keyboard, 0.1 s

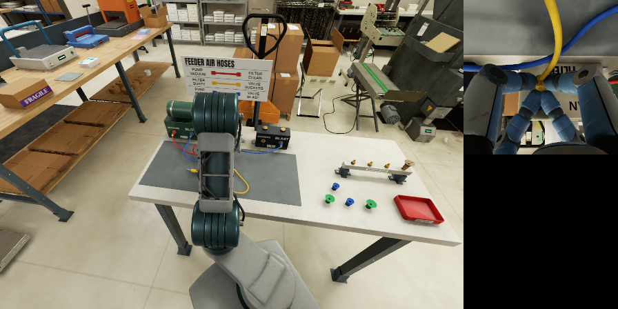R 4 643 709, 9 69 72, -64 -51 58, 10, tips 0 -20 155, 18 0 155, 0 9 151, -8 0 151. Base. Head -27 46. Camera 706, 0 72 69, 100 0 0

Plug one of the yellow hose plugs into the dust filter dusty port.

> w3 x10
